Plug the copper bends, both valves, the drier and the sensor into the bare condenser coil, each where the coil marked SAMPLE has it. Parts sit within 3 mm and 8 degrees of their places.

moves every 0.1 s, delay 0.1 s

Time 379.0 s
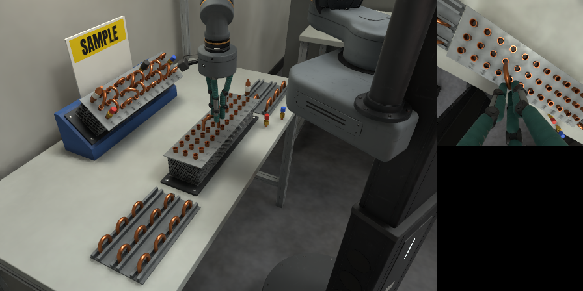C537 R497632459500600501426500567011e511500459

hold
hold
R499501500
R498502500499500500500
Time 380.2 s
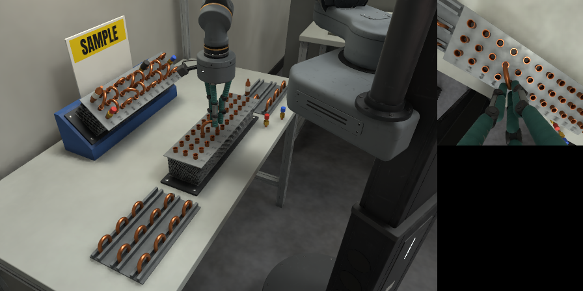C537 R496636459499600499426500567011e510504460

hold
hold
hold
R500500500500500499514
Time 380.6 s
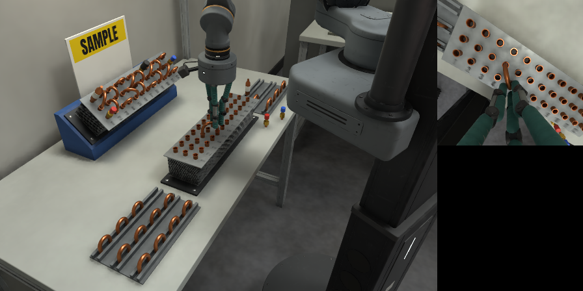C537 R496636459498600499426499567011e511505460

R500500500500500499507
hold
hold
R500499500
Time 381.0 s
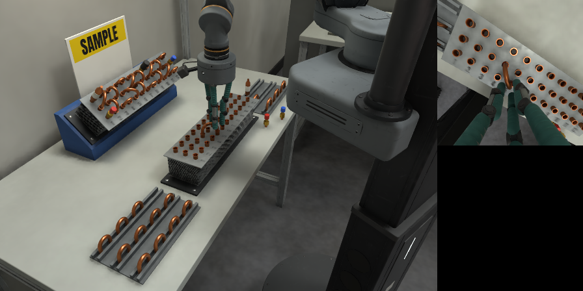C537 R496636459499600499426500567019e510505460

R500494500
R500487500
R503484505500499500500
R506486511500497500500
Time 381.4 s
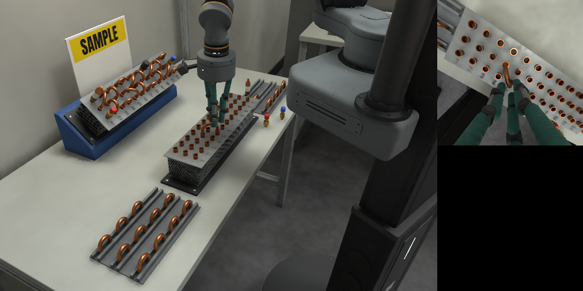C537 R496634459499600499426500567019e511502460

R512491524500493500500
R518496536500490500512
R522499544500488500500
R524499547501487500500
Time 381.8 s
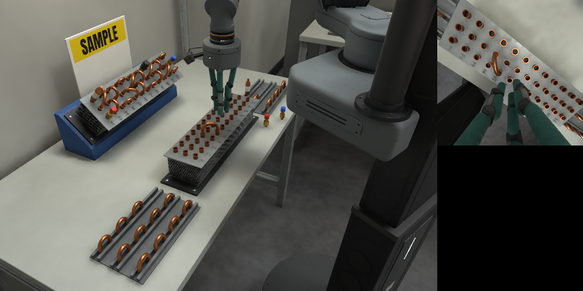C537 R501629469499600499420500560019e518499468

R525499547501487500500
R524499546501487500500
R524500547501487499500
R524500547500487499500
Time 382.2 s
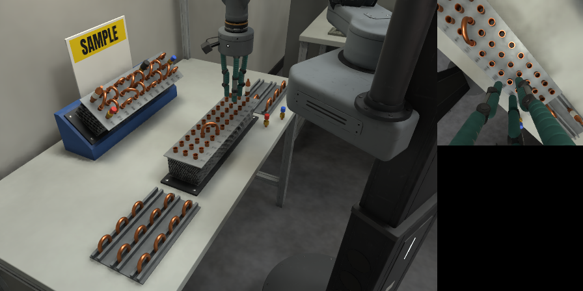C537 R511629490499600499410499543031e528499483

R524500547500487500500
R524499548501487500500
R524499548501487500500
R524500548501487500500
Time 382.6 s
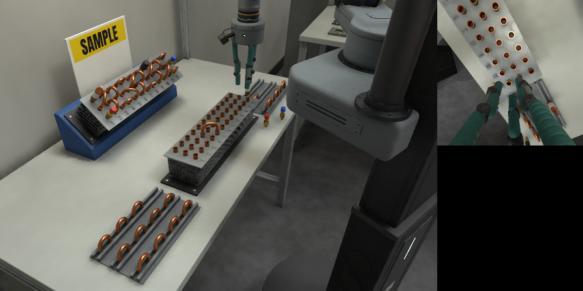C537 R519629508499600499404500526031e539501497

R524506547501488499500
R524514546501488499500
R520525540502489500500
R516534534502491500500
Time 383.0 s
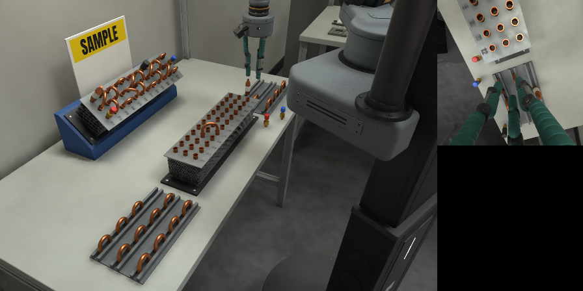C537 R529630529500600499400500508031e548506509

R511534523501494500500
R506529514501497500500
R501521506
R499513501
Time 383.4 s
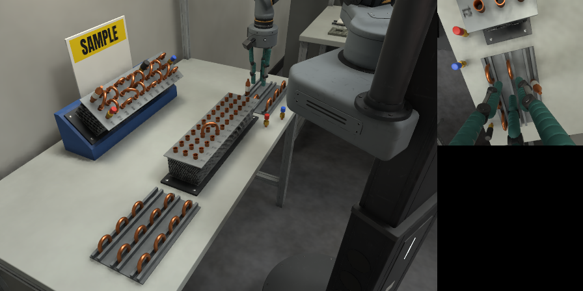C537 R536645543500600499400500496031e550520519

R499506500
hold
hold
hold
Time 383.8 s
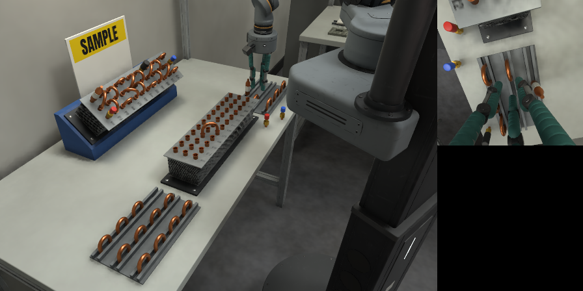C537 R536649543500600500400500496031e550523520

R499506500500499500500
R499513499
R499517499
R499517499
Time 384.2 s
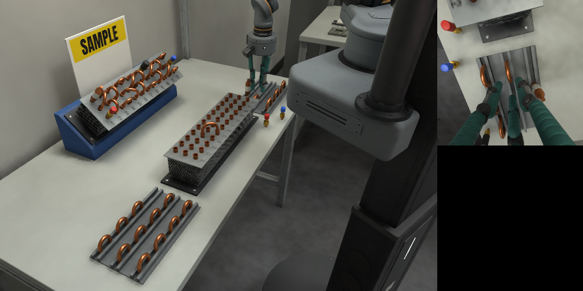C537 R536652543500600500400500495031e549525521

R499514499
R499509500501499501469
hold
R500501500500500500500
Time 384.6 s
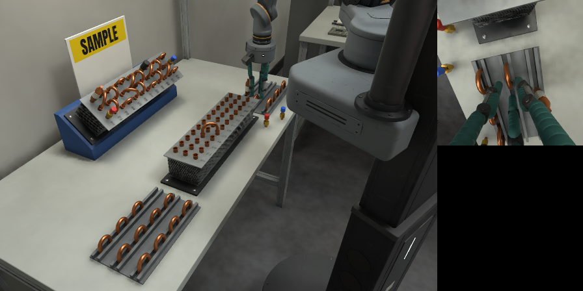C537 R535658543500600500400500494029e548530522

hold
hold
hold
R500492500
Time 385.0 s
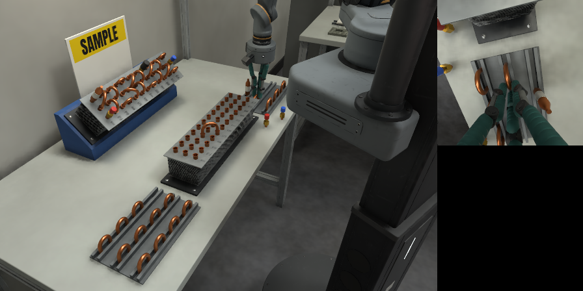C537 R535658543500600500400500494012e548530522

R500481499
R497466494500498500500
R491455488500495500500
R483454480499493499500
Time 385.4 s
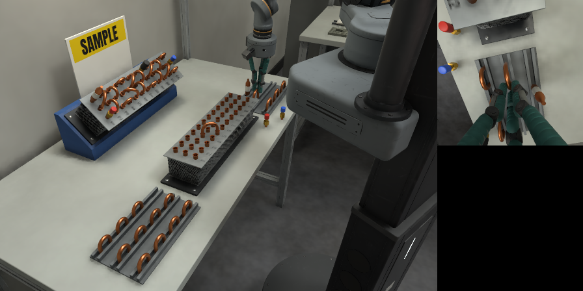C537 R534650542499600501400499493012e549523519

R477459472499491499500
R473465467499489499500e490471468
R472470464499488500500e489476469
R471479460499487500500
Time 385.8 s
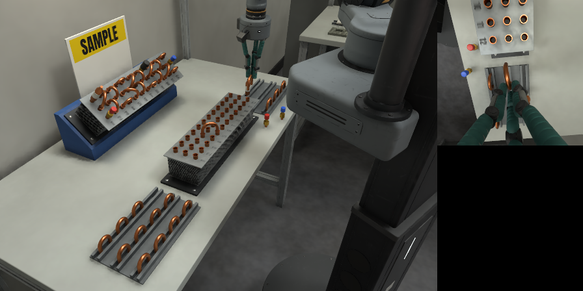C537 R526631531500600501402500480012e546507507

R468489456499486500500
R466496455499486499500
R465497454499486500500
R466498455499485500500
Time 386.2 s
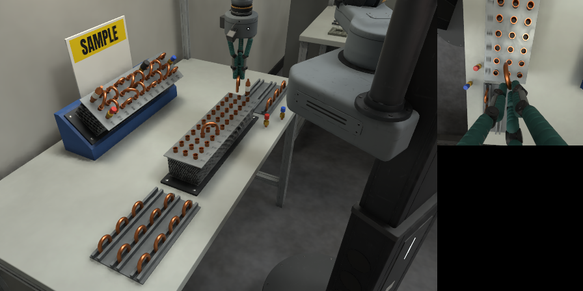C537 R513625512500600501408500460012e537500494

R467498456499485500500
R466499455499485500500
R465500455499486500500
R468501457500487500500
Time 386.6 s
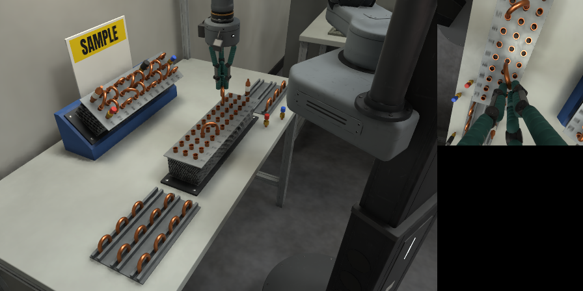C537 R499624492500600501420500441012e525499481

R472502461500488501500
R481509471499491501500
R489517483499494500500
R495518493
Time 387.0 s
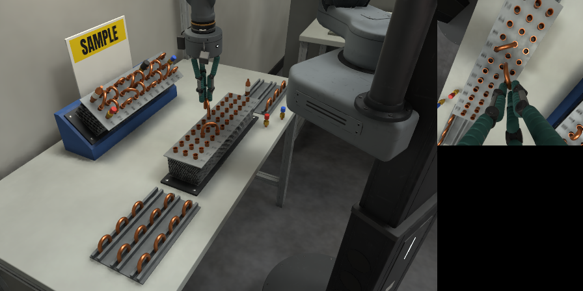C537 R487626475500600501431501428012e516501470

R499512498
R501505500
hold
hold
